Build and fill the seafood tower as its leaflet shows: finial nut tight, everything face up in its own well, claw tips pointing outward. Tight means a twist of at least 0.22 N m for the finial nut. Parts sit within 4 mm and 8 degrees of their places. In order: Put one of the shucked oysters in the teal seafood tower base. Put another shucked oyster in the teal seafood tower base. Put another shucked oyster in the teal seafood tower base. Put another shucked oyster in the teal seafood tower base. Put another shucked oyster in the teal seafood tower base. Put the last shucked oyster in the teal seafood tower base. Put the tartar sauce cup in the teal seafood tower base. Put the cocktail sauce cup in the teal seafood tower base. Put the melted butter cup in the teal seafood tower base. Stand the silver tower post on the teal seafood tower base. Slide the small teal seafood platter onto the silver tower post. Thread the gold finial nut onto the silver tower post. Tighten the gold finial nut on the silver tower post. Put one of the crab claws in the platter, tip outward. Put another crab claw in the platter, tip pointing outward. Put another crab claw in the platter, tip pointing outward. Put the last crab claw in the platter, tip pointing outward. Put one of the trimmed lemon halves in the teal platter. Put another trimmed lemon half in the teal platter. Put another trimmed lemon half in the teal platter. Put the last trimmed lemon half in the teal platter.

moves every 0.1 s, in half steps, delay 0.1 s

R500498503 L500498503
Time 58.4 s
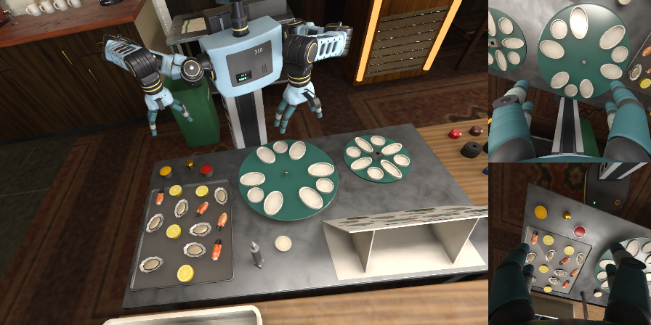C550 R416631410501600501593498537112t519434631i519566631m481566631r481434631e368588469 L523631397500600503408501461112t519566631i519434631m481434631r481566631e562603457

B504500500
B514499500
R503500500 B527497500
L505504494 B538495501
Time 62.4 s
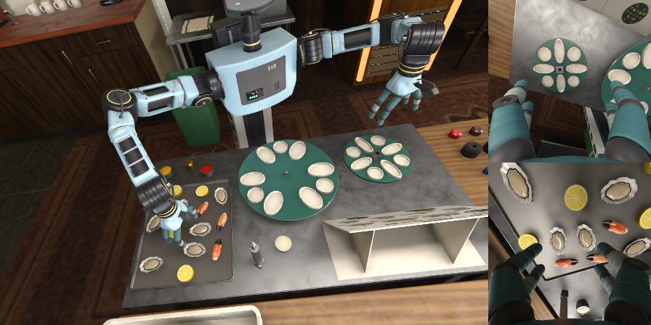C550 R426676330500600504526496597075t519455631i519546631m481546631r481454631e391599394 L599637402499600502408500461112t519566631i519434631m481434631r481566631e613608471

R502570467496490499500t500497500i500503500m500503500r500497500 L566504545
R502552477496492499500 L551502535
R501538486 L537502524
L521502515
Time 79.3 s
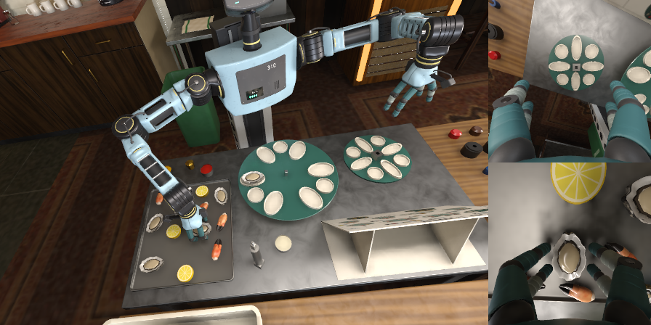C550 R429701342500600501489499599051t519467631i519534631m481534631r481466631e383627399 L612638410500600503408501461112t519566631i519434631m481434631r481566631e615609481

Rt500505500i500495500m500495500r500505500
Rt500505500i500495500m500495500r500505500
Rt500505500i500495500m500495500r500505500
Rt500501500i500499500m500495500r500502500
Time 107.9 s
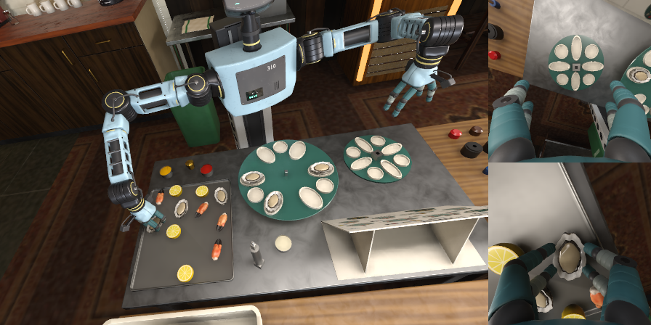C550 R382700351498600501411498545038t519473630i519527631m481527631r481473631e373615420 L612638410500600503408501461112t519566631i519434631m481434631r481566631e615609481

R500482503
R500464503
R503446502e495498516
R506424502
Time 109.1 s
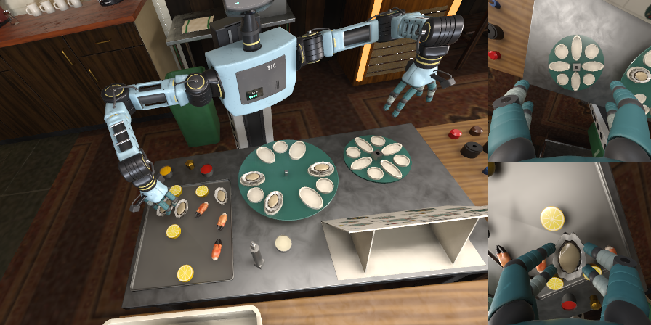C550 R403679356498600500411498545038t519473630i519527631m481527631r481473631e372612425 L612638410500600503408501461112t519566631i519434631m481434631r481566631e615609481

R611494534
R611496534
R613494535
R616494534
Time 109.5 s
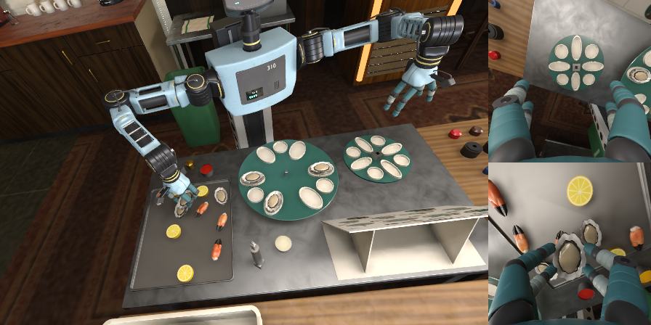C550 R421678362498600500411498545038t519473630i519527631m481527631r481473631e373614420 L612638410500600503408501461112t519566631i519434631m481434631r481566631e615609481

R617492536
R619492534
R617490533
R615490532
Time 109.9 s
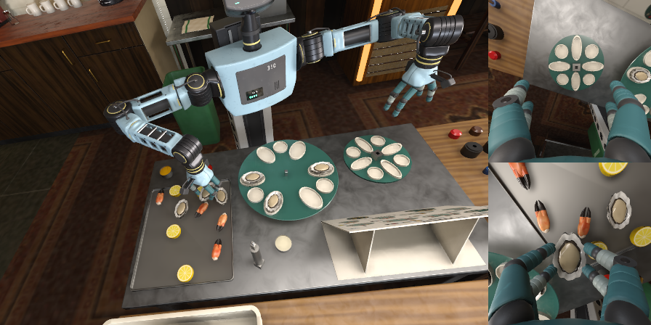C550 R441677367498600500411498545038t519473630i519527631m481526631r481473631e377619409 L612638410500600503408501461112t519566631i519434631m481434631r481566631e615609481

R612488529e562532411
R610490533
R607492540
R606494552
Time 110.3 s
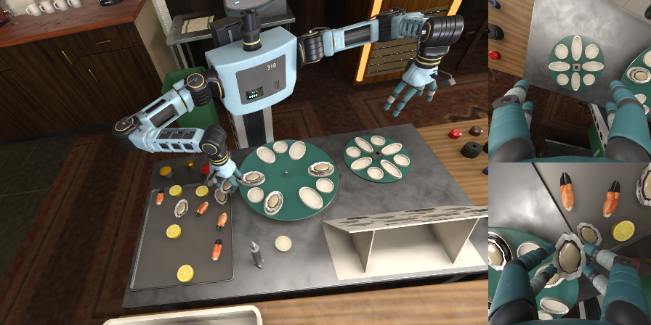C550 R460675372498600501411498545038t519473630i519527631m481526631r481473631e387625395 L612638410500600503408501461112t519566631i519434631m481434631r481566631e615609481

R603496560
R601498566e594522435
R599498572
R596498572
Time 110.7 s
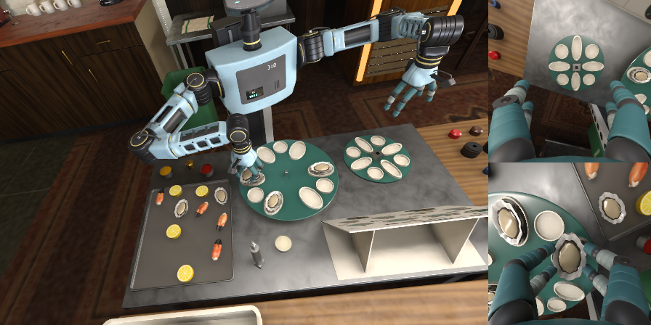C550 R478675382498600500411498545038t519473630i519527631m481526631r481473631e401630382 L612638410500600503408501461112t519566631i519434631m481434631r481566631e615609481

R593498572
R592496571
R593496572e619498468
R593498572e624484476
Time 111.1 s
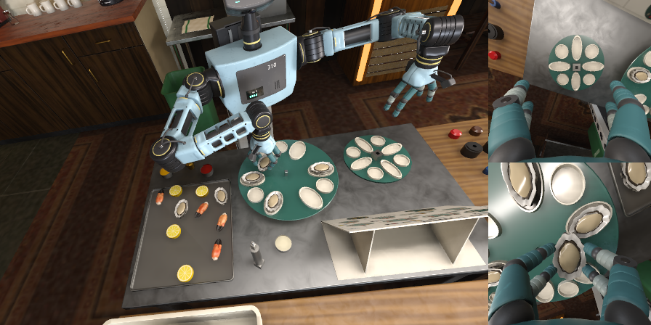C550 R494675394498600500411498545037t519473630i519527631m481526631r481473631e420633374 L612638410500600503408501461112t519566631i519434631m481434631r481566631e615609481

R596500572
R596498569
R594498568
R592502567
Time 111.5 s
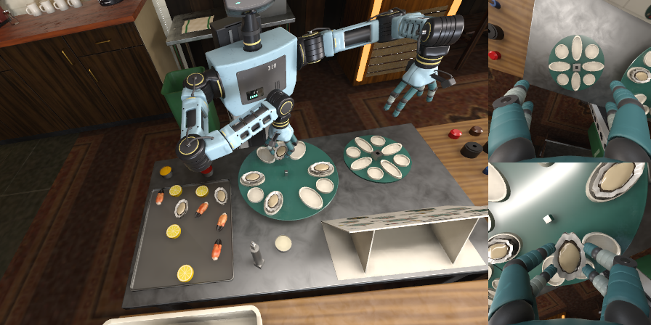C550 R510675405497600500411497545037t519473630i519527631m481526631r481473631e442631371 L612638410500600503408501461112t519566631i519434631m481434631r481566631e615609481

R588510566
R567530554
R545550537
R523558519
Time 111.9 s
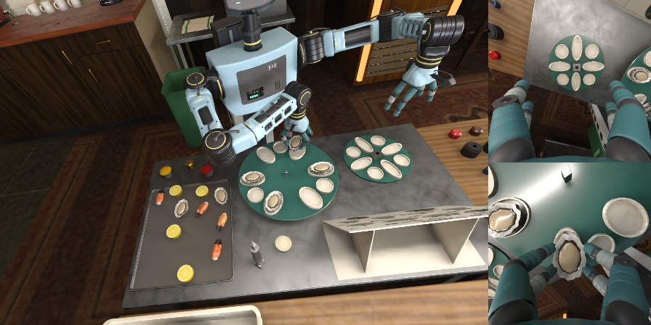C550 R524677416497600500411497545037t519473630i519527631m481526631r481473631e460631374 L612638410500600503408501461112t519566631i519434631m481434631r481566631e615609481

R507554507
R499540502
R496526499
R497514500
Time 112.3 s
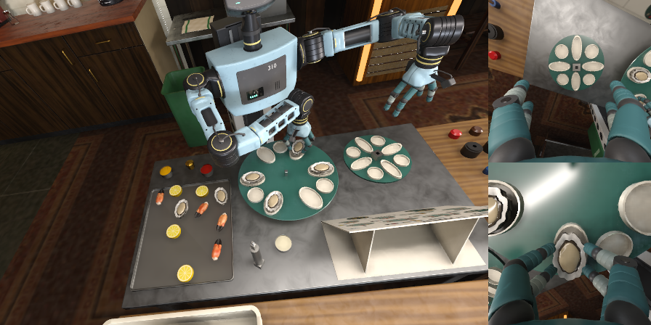C550 R526686417498600501411498545037t519473630i519527631m481526631r481473631e463635376 L612638410500600503408501461112t519566631i519434631m481434631r481566631e615609481

R497506500
hold
hold
hold
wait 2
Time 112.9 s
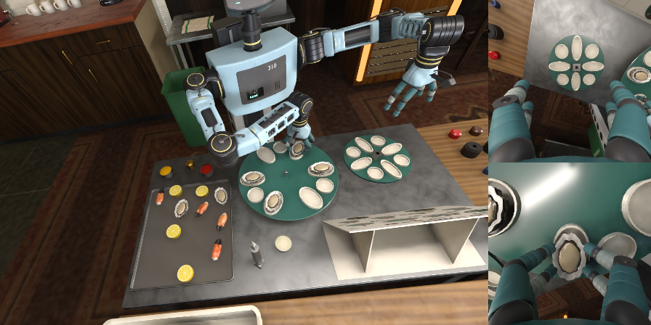C550 R526687417498600501411498545037t519473630i519527631m481526631r481473631e462636376 L612638410500600503408501461112t519566631i519434631m481434631r481566631e615609481

R494498501
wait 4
Rt500505499i500492498m500492498r500508498
R497500500t500501500i500501500m500501500r500501500
Rt500498500i500502500m500502500r500498500
Rt500496500i500504500m500504500r500496500
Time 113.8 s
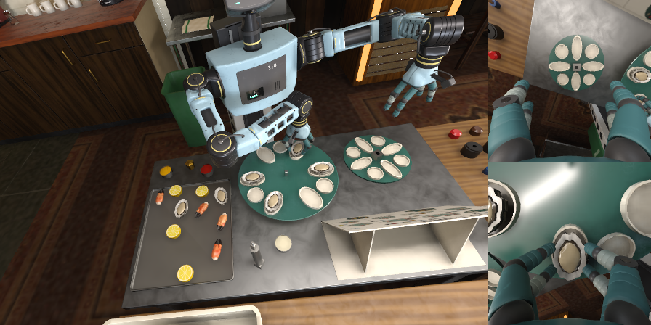C550 R526687417498600501411498545039t519473630i519529631m481528631r481473631e462636376 L612638410500600503408501461112t519566631i519434631m481434631r481566631e615609481

Rt500491500i500507500m500508500r500491500
Rt500491500i500508500m500508500r500491500
Rt500494500i500506500m500506500r500494500
Ri500503500
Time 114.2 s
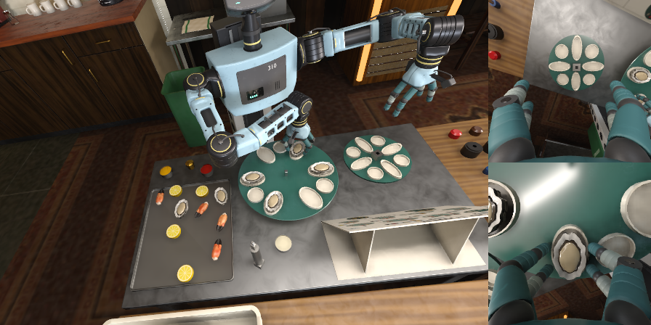C550 R526687417498600501411498545055t519464631i519535631m481535631r481465631e462636376 L612638410500600503408501461112t519566631i519434631m481434631r481566631e615609481

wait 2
R499484502
R498466499
R491444496
R477434488
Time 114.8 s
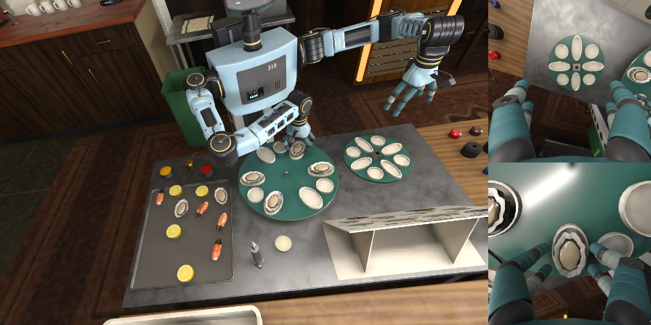C550 R526685417498600501411498545057t519463630i519536631m481536631r481464631e462635376 L612638410500600503408501461112t519566631i519434631m481434631r481566631e615609481

R451442469
R425460450
R407480438
R398492433
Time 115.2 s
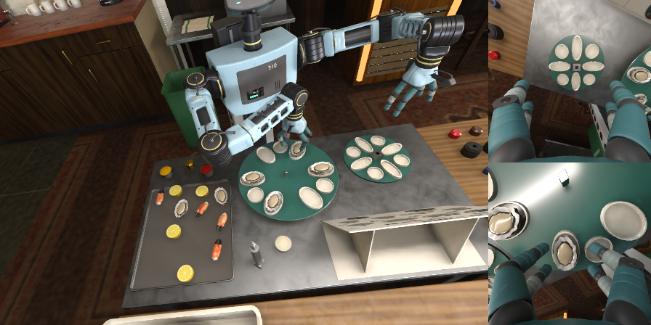C550 R519676413499600501411499545057t519463630i519536631m481536631r481464631e455631373 L612638410500600503408501461112t519566631i519434631m481434631r481566631e615609481

R396498432
R397502430
R397502430
R397502430
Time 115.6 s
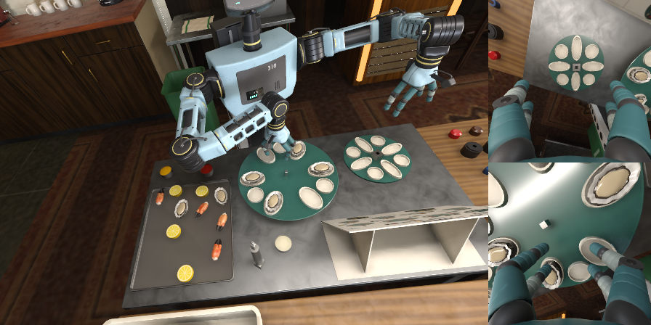C550 R503675401499600501411499545057t519463630i519536631m481536631r481464631e434631371 L612638410500600503408501461112t519566631i519434631m481434631r481566631e615609481

R396500432
R396500432
R396502432
R396502432
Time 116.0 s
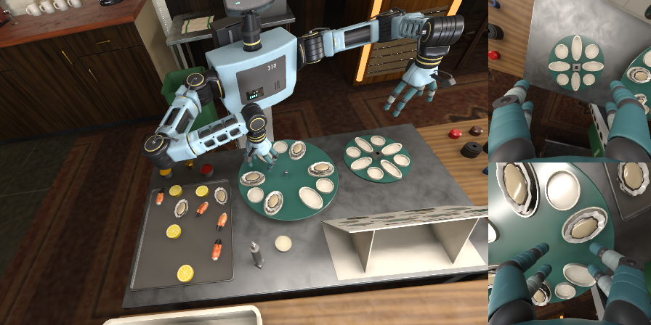C550 R486675389499600501411499545057t519463630i519536631m481536631r481464631e412629376 L612638410500600503408501461112t519566631i519434631m481434631r481566631e615609481

R395502434499498502500
R393500440499496502500
R385498451499492502500
R380496465499488502500
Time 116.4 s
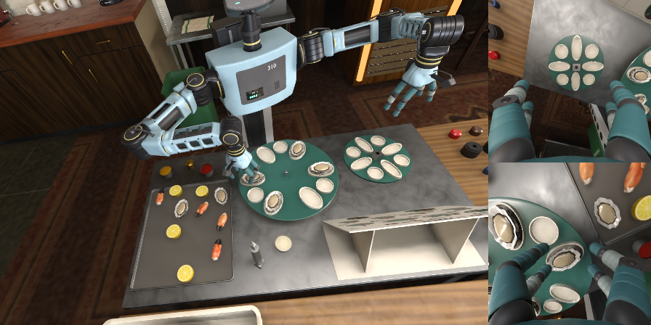C550 R469675378499600501410499544057t519463630i519536631m481536631r481464631e394626387 L612638410500600503408501461112t519566631i519434631m481434631r481566631e615609481

R380496472499486502500
R380498478499484502500
R380500478499482502500
R379500476499482502500
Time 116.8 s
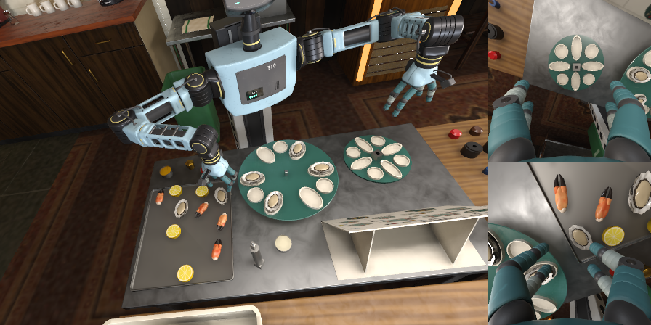C550 R447675372499600501407499536057t519463630i519536631m481536631r481464631e378620407 L612638410500600503408501461112t519566631i519434631m481434631r481566631e615609481

R378498478499482502500
R375500481499482502500
R375500481499482502500e479482581
R379502484499482502500
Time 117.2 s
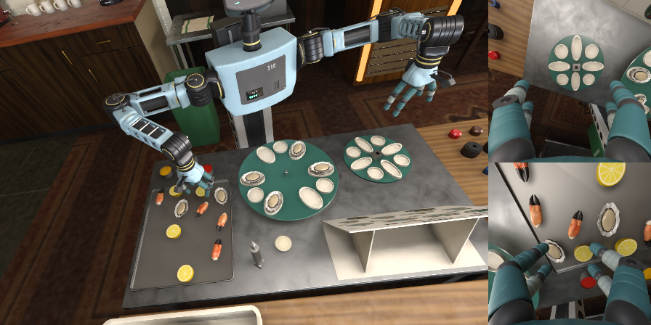C550 R429675368499600500404499527057t519463630i519536631m481536631r481464631e373616419 L612638410500600503408501461112t519566631i519434631m481434631r481566631e615609481

R390512485499484502500
R406526486500486503500
R437542489500490503500
R465554494
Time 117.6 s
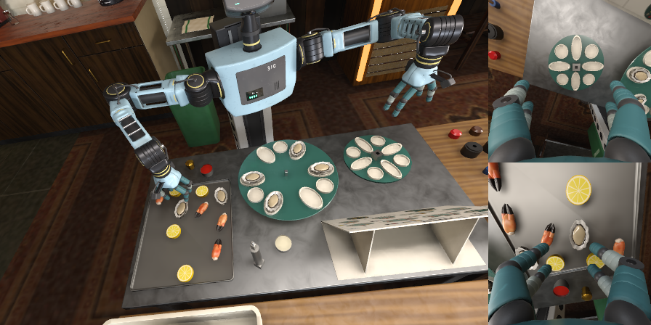C550 R410677365499600500402499518057t519463630i519536631m481536631r481464631e371613429 L612638410500600503408501461112t519566631i519434631m481434631r481566631e615610481

R487550498
R498540503
hold
R502510504
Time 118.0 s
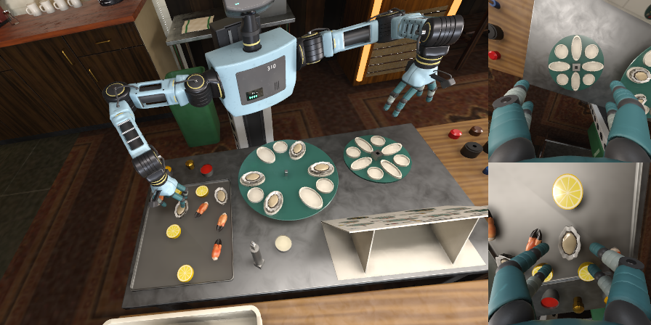C550 R405685364498600501401498515057t519463630i519536631m481536631r481464631e372613429 L612638410500600503408501461112t519566631i519434631m481434631r481566631e615610481

R500502503
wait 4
R502498501
hold
hold
hold
R500508503
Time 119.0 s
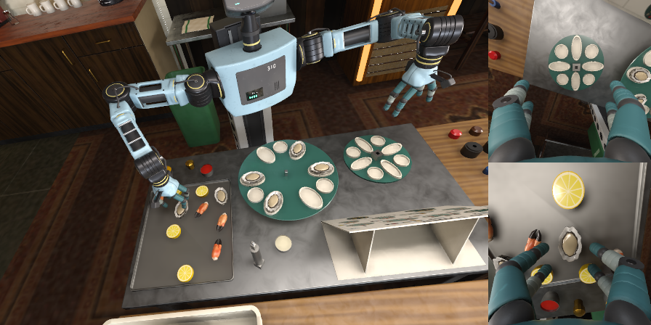C550 R406687364498600500401498515057t519463630i519536631m481536631r481464631e372613429 L612638410500600503408501461112t519566631i519434631m481434631r481566631e615610481

R499516504
R499528504
R499536504
R500542503
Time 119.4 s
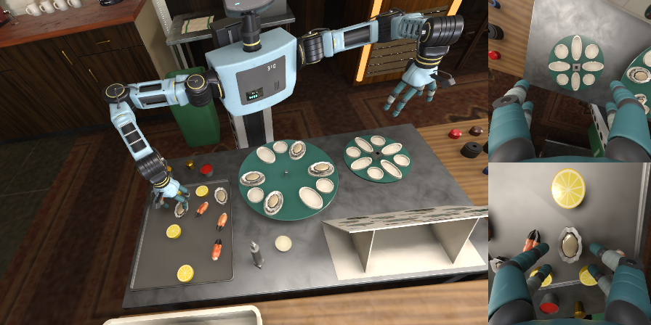C550 R406689364498600500401498515057t519463630i519536631m481536631r481464631e372613428 L612638410500600503408501461112t519566631i519434631m481434631r481566631e615610481

R499544502
R499540502e500512490
R498536503
R500528503
